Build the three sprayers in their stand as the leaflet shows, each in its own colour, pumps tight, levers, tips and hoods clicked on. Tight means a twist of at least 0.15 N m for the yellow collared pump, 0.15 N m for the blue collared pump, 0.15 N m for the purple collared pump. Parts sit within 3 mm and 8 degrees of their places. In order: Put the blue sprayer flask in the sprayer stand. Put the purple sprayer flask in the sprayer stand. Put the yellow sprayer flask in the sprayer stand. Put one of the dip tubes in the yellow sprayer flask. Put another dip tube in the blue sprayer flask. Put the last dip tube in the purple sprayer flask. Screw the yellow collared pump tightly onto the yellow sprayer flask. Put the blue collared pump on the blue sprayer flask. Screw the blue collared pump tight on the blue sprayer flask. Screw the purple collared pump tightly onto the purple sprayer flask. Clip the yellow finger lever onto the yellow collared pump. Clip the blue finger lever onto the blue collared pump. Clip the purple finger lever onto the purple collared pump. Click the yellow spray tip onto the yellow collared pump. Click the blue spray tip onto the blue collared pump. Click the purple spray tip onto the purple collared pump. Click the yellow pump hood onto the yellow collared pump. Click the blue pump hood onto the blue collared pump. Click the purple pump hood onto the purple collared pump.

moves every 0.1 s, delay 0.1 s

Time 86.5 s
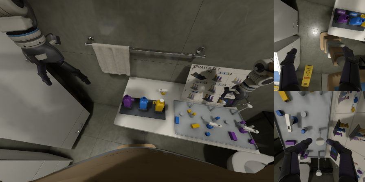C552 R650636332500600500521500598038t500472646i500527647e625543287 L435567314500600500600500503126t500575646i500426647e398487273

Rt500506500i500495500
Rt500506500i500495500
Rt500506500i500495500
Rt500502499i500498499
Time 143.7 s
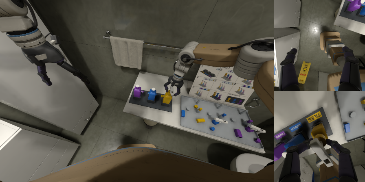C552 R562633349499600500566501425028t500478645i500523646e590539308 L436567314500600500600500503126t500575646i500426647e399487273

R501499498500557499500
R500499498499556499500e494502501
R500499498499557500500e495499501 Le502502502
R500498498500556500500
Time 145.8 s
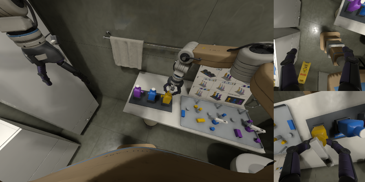C552 R562633349500600500417500556028t500479645i500523646e589542308 L436567314500600500600500503126t500575646i500426647e399487273

R500498499500526500500
R500499498500525500500e496501502
R500498498500516500500
hold
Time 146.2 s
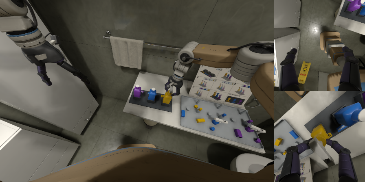C552 R562633349500600500441500581028t500479645i500523646e589542308 L436567314500600500600500503126t500575646i500426647e398487273

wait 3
R500499498t500525489i500462481
Rt500519493i500471488
Rt500507498i500489497
Rt500499500i500501500
Rt500497500i500503500
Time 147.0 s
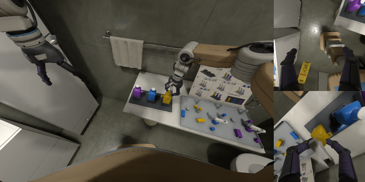C552 R562633349500600500442500582030t500478645i500524646e589541308 L436567314500600500600500503126t500575646i500426647e399487273

Rt500495500i500504500
hold
hold
Rt500498500
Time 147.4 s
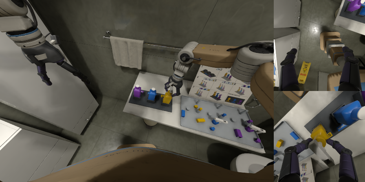C552 R562633349500600499443501582039t500473646i500528646e589542309 L436567314500600500600500503126t500575646i500426647e399487273

R500497498t500498500i500501500
R500487498e498489500
R500476499e499481501
R500464499e499473499
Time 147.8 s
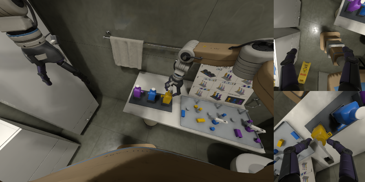C552 R562630349500600500443500582041t500471646i500529646e589540308 L436567314500600500600500503126t500575646i500426647e399487273

R502459497500501500500e503470497
R510464493500503500500e510472494
R520477489500507500500t500498500i500502500e517480492
R535493483499511500500e529491488
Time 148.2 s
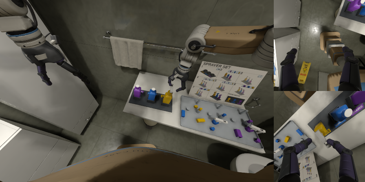C552 R565616348500600501446500584042t500471646i500529646e593528307 L436567314500600500600500503126t500575646i500426647e399487273

R545505478499514500500
R551516474499517500500
R553521473500518500500
R553524474500517500500
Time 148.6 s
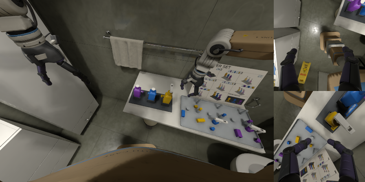C552 R583619339500600500466500594045t500469646i500531646e609527299 L436567314500600500600500503126t500575646i500426647e398487273

R553524473500517500500
R552524473500518500500e531514472
R552524474500518499500e526513473
R552524474500517499500e523512473
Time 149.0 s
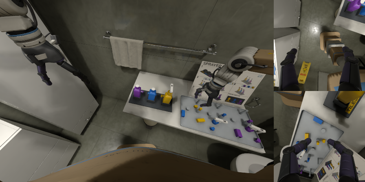C552 R606630328500600500491500600045t500469646i500531646e625534287 L436567314500600500600500503126t500575646i500426647e398487273

R552523474500517500500
R552523474500518500500
R552524474500518500500
R548522476501516499500
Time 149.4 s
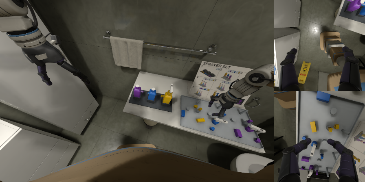C552 R628641318499600499517501599045t500469646i500531646e634539275 L435567314500600500600500503126t500575646i500426647e398487273

R543519479501514499500
R531513484500511499500
R521508488500507499500
R510503493
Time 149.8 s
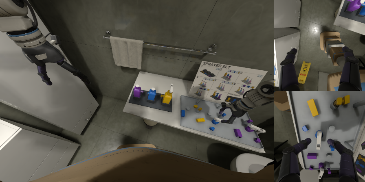C552 R645649310500600499535501594045t500469646i500531646e638544268 L435567314500600500600500503126t500575646i500426647e398487273

R503500497501501500500
hold
R499498499
hold
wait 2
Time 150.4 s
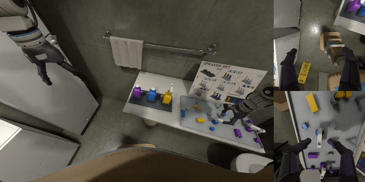C552 R647650309500600500537500593045t500469646i500531646e638545267 L435567314500600500600500503126t500575646i500426647e398487273

hold
R497498500
hold
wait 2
R499506499500501499500
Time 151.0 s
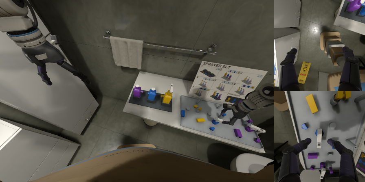C552 R646650309500600500537500593045t500469646i500531646e638545267 L435567314500600500600500503126t500575646i500426647e398487273

R498515499
R498520499
R499521499
R499523499
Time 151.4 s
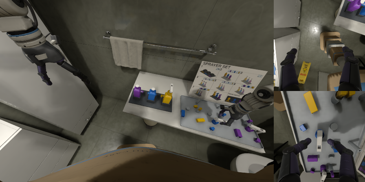C552 R646656309500600499538500593045t500469646i500531646e637548270 L435567314500600500600500503126t500575646i500426647e398487273

R499522499
R499519499
R499514499
R499507499
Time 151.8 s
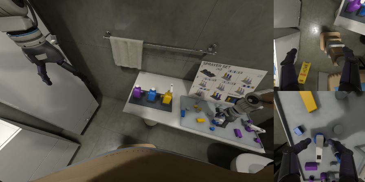C552 R646666309500600499538501593045t500469646i500531646e633554273 L435567314500600500600500503126t500575646i500426647e398487273

R499501499
hold
Rt500504500i500495500
hold
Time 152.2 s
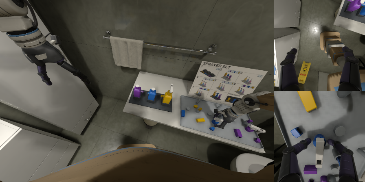C552 R646668309500600500538500593045t500469646i500531646e633556274 L435567314500600500600500503126t500575646i500426647e398487273

Rt500504500
Rt500504500i500495500
Rt500504500i500496500
Rt500504500i500495500
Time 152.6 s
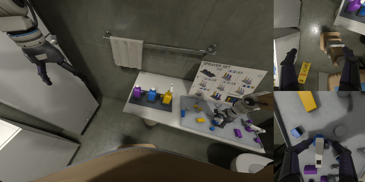C552 R646668309500600500538500593034t500474646i500525646e633556274 L435567314500600500600500503126t500575646i500426647e398487273

Rt500501500i500497499
Rt500506498i500490497
Rt500511496i500482494
Rt500513496i500481494
Rt500513496i500481493
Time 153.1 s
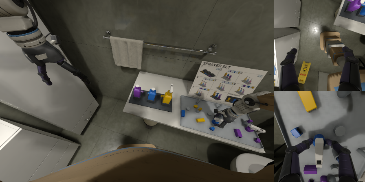C552 R646668309500600500538500593030t500476645i500523646e633556274 L435567314500600500600500503126t500575646i500426647e398487273

R499496499
R499488499i500481494
R499479499
R499469498
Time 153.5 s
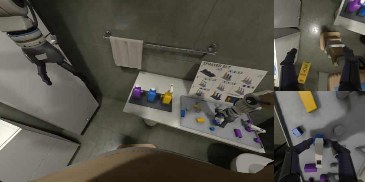C552 R646665309501600500538500593030t500476645i500523646e633554273 L435567314500600500600500503126t500575646i500426647e398487273

R499462498
R499463499
R499469499
R499481499
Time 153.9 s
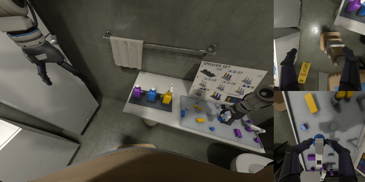C552 R646651309501600500538499593030t500476645i500523646e638546267 L435567314500600500600500503126t500575646i500426647e398487273

hold
hold
hold
R491494503500496500500
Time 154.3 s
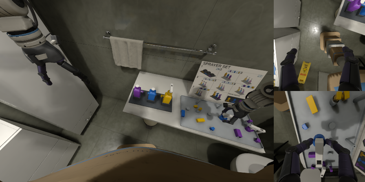C552 R646648309500600500538500593030t500476645i500523646e639545266 L435567314500600500600500503126t500575646i500426647e398487273

R480489507500490500500
R468484512500484500500e495491510
R460481515500480500500e493490515
R453477518500476500500e490489519
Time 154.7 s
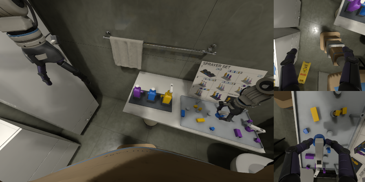C552 R636644313501600500521500598030t500476645i500523646e638543268 L435567314500600500600500503126t500575646i500426647e398487273

R449475519500474500500
R447475520500473500500
R448476520500473500500
R447475521500473501500
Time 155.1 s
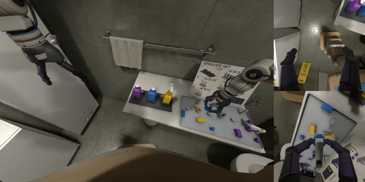C552 R615634322501600501483499598030t500476645i500523646e633538277 L435567314500600500600500503126t500575646i500426647e398487273

R447475520500473501500
R446474521500472500500e468482533
R447474520500473499500
R446474521500473500500
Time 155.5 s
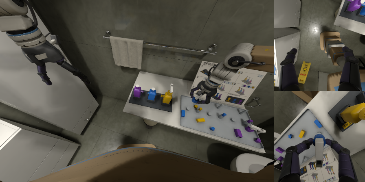C552 R593624331501600501445499584030t500476645i500523646e623532289 L436567314500600500600500503126t500575646i500426647e398487273

R446475520500473500500
R447478520501472500500
R446482521501472500500
R445489521501472500500
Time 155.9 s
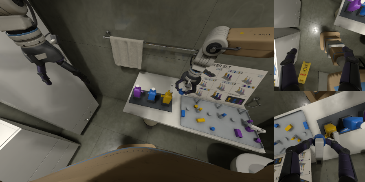C552 R571614341500600502416499555030t500476645i500523646e606526301 L436567314500600500600500503126t500575646i500426647e399487273

R445496521501472500500e442496518
R449506519501473500500
R453513518501475500500
R458518516501478500500
